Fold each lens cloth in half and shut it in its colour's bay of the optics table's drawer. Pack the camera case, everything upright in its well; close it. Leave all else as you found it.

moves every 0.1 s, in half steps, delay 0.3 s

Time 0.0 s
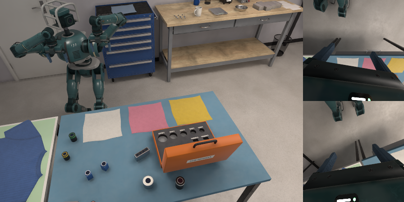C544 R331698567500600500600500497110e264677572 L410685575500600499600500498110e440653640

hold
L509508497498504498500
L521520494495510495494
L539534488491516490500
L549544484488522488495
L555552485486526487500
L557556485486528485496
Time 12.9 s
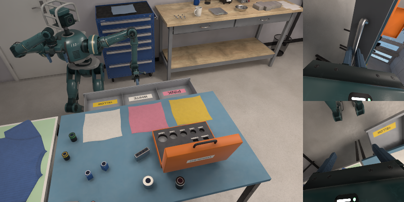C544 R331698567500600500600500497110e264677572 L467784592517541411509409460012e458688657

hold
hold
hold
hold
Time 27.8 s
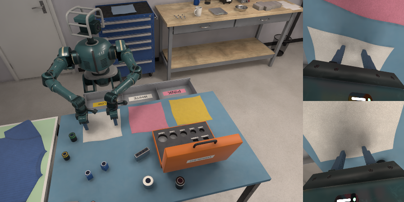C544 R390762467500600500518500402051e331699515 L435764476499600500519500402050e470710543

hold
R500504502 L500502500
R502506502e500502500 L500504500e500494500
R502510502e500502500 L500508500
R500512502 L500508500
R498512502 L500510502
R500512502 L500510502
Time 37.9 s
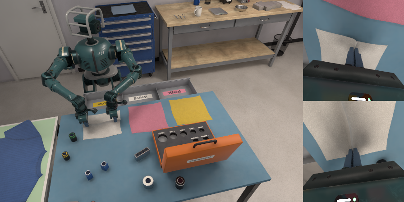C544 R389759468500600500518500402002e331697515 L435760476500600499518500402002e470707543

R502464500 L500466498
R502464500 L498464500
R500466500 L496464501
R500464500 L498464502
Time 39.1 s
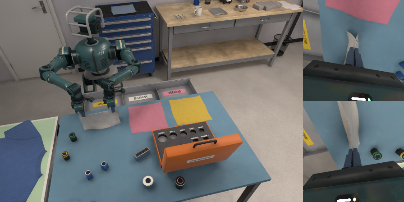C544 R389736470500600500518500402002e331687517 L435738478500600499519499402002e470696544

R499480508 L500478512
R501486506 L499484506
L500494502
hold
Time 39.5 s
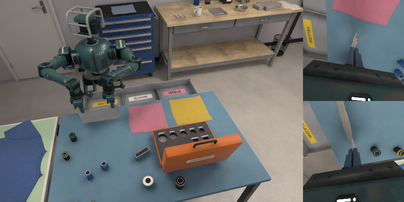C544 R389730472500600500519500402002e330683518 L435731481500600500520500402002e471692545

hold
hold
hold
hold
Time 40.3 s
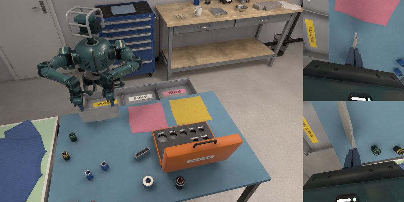C544 R389729473500600500519500402002e330683518 L434730481500600500520500402002e471692545

hold
hold
hold
hold
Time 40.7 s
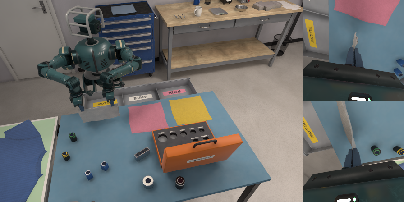C544 R389729473500600500519500402002e330683518 L434730481500600500520500402002e471692545

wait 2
B500503500
B500507500
B500511500
B499515500
B499519500
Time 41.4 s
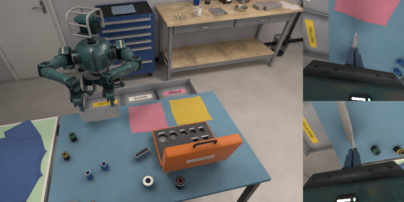C544 R390729473500600500519500402002e331683519 L436730481500600500520500402002e472692545

R500498500 B500523500
B500526501
B500529501
B499532501
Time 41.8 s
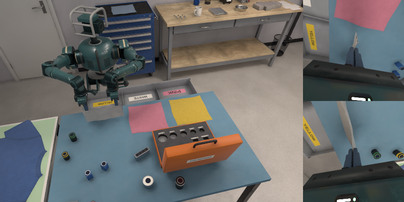C544 R398729475500600500519500402002e338683520 L443730483500600500520500402002e480692547

B500534500
B500536500
L500500500 B500537500
B499538501
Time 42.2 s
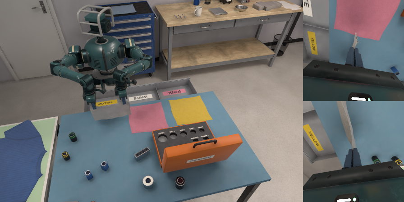C544 R411729477500600500519500402002e352682523 L457730486500600500520500402002e493692550

B499539501
B499539501
B500539500
B500538500
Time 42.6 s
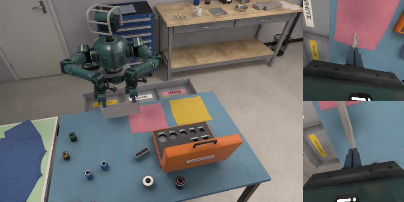C544 R427729481500600500520500402002e368682527 L473730490500600500520500402002e509692554

B500536500
B499534501
B499533501
B499531501
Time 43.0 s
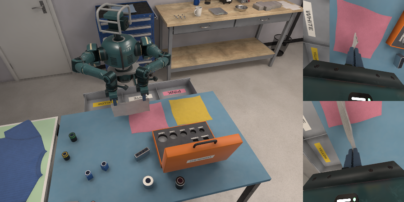C544 R442729484500600500520500402002e380682529 L487730493500600500521500402002e521692557

B500528500
B500524500
B500521500
B500517500
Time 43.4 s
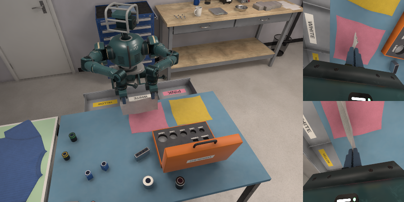C544 R457729488500600500520500402002e397682533 L502730497499600500521500402002e538692561

B500513500
B500509500
B500505500
hold
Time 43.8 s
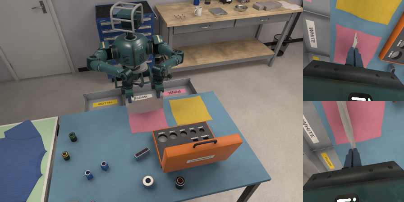C544 R464729489500600500520500402002e404682535 L509730498499600500521500402002e546692562

hold
hold
hold
R498500512 L498500510
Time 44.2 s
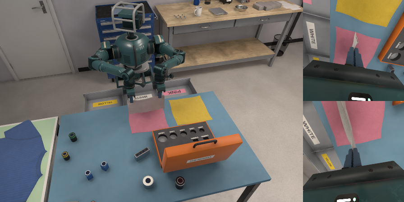C544 R465729489500600500520500402002e405682535 L511730499500600500521500402002e547692563

R496498524 L494500521
R492496535 L492500535
R491498543 L491498543
R488500545 L492498547
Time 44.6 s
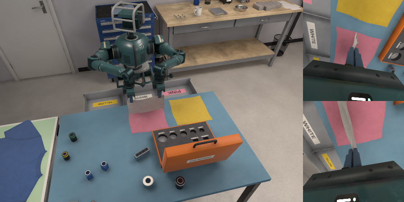C544 R465729492500600500520500402002e403682535 L510730501500600500521500402002e549692563

R488498547 L492500547
R490500547 L492502545
R492502545 L490502545e525488519
R493500543 L490502547e525476522
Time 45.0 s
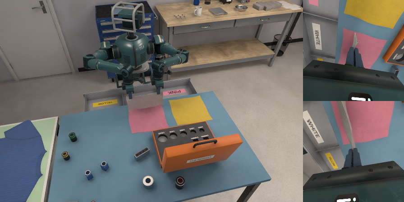C544 R463728501500600500520500402002e396680536 L508730510500600500521500402002e555693567

R492498545 L492500549e525482521
R492500545 L492500547
R490502545 L492502545
R491506543 L493504543
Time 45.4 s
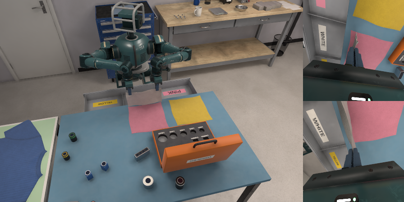C544 R461728511500600500520500402002e390679538 L506730520500600500521500402002e561690571

R493506543 L491504541
R493510539 L492510535
R495516532 L491516529500500500500
R496524524 L494524521
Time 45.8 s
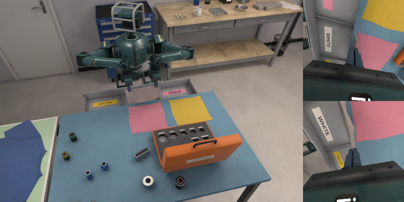C544 R459729520500600500520500402002e386678539 L505731530500600500521500402002e564691573

R497530518 L497532516
R496536510 L498538510
R497540504 L499542504
R500546502e498512498 L500544500e506516503
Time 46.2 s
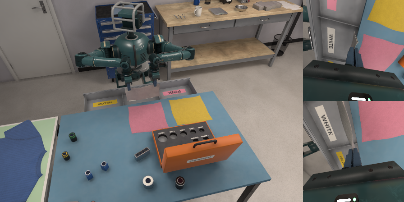C544 R458734526500600500520500402002e384680539 L503736535500600500521500402002e566693574

R502548500 L502546498e506516503
R500548502 L502546498e504518501
R497548504 L500546500
R497548504 L499546504
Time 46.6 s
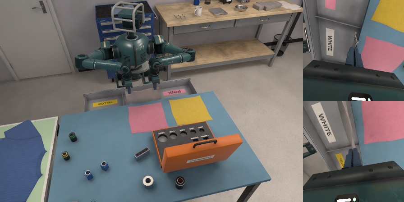C544 R458743527500600500520500402002e383683538 L503745535500600500521500402002e567697575

R499548504 L499548508
R501546508 L496546510
R499546516 L494544513
R497542520498500500500 L495540519498500500500e506530503
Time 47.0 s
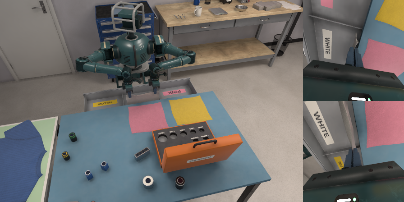C544 R458754527500600500520500402002e384688537 L503755536500600500521500402002e568702575

R494540523496500499500 L496536524496500501500
R493534527494500497500 L495532530494500499500
R493530531494500497500 L494532534494500499500
R492530533494500499500 L492530533494500499500
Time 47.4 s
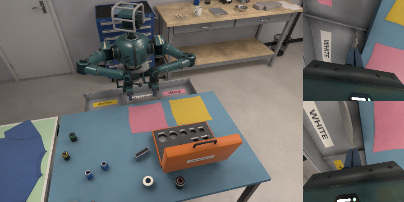C544 R457763531500600499520499402002e383691536 L502764540499600498521498402002e569707575

R494532534494500499500 L492532533494500499500
R494532534492500499500 L492532533492500499500
R492530535492500499500 L492530535492500499500
R492528533494500499500 L492530535494500499500
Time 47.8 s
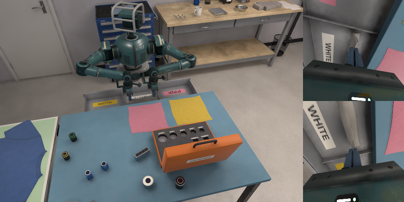C544 R456770538501600494520494402002e383694535 L501771547500600494521494402002e571711577

R491528531494500499500 L492530535494500499500
R493530531492500499500e511508496 L494534535494500499500
R492530533492500499500 L492534535492500499500e496516499
R492530533492500499500 L492532533492500497500
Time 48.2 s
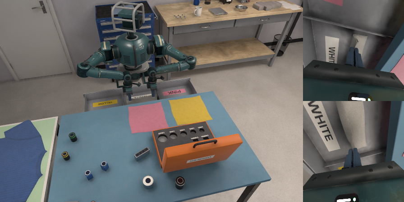C544 R454776545502599489519489403002e383697535 L499777554501599488521488403002e571715578

R492530533494500499500 L493528531492500497500
R492532533494500499500 L495530530494500499500
R493530531494500497500 L495530530494500499500
R494522523494500499500 L496522522496500499500
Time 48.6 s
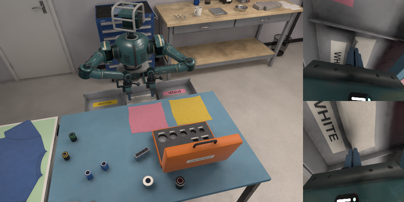C544 R453782552503599484519484403002e386698534 L498783560503599483520483404002e570717577

R498512514496500499500 L498512514496500499500
R501506506 L501506506
L500502502
hold
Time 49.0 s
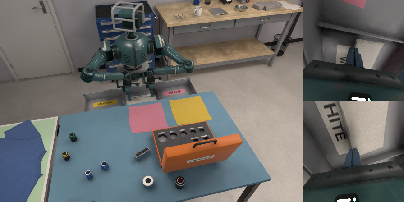C544 R451787557504598480519479404002e390704532 L497789566503598479520479404002e569723577

L500500500
R500500500500500500520 L500500500500500500520
hold
hold
hold
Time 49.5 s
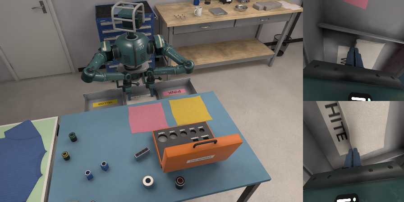C544 R452788558504598480519479404002e390705532 L497789566503598479520479404002e569723577

hold
hold
hold
hold
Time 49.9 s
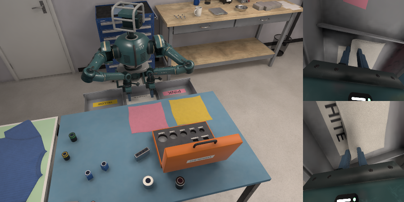C544 R451788558504598480519479404022e390705532 L497789566503598479520479404022e569723577

R499494508500500500504 L499496508500500500504
R497488516500500500508 L495488515500500500508
R497476516502500500500 L495478517502500500500
R498468512504500501506 L498468514504500501506
R499462506506500501500 L499462506506500501500
R500462498508500501500 L500460500508500501500
R504460490508500501500 L501460492508500501500
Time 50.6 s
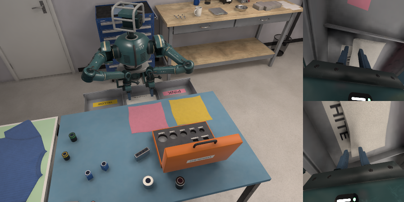C544 R451784560504598481519480404034e389702533 L496786569503598480520480404035e569722577

R504462487508500501505 L504462489508500501505
R505464485508500503500 L504462487508500501500
R503464484508500503503 L503462484508500501503
R502464486508500501500e484474509 L503464484508500501500
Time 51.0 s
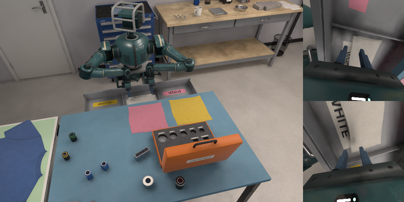C544 R451776560503599486519485403040e386696534 L496777569502599485521485403040e570716577

R502464486508500501500e484474511 L504464487508500501500
R502462486508500501500e486480510 L504466487510500502500e506474503
R505460485508500501505e488484508 L505466485510500502505
R505462485508500501500e491484507 L503464482508500501500
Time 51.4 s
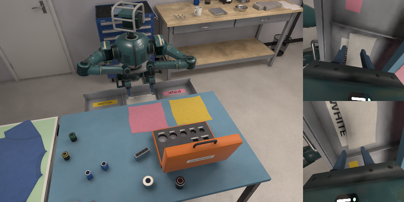C544 R452768557502600492519491402044e383691536 L497769566501600491521491403044e571712577

R502468486508500503500 L501466484508500501500
R500476488506500501500 L500472488
R499486492504500501500 L501484494502500500500
hold
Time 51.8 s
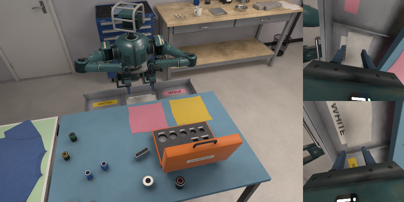C544 R453760553501600498520497402049e380688538 L498762562500600498521498402049e572707577

R500498500 L500498498
hold
hold
R505498483 L503496482
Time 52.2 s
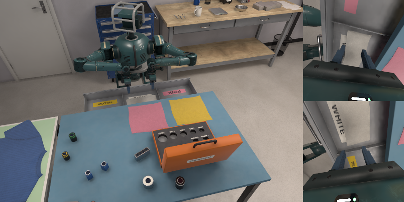C544 R453757552500600500520500402049e380688538 L498758561500600499521499402049e572706577

R508496463 L508492463
R512492443 L512490441
R512488429500502500500 L512488429500502500500
R511484423 L512486421
R511486423e511496498 L512486419
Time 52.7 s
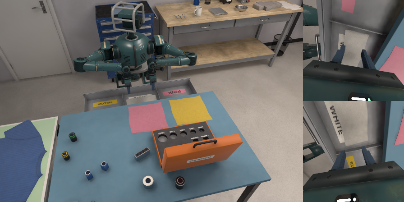C544 R454757548500600500520500402049e380688538 L499758557499600499521499402049e571705577

R514486421 L512486417
R516486420 L516486418
R516488420500502500500 L518488418500502500500e477488482
R516490420 L520492418
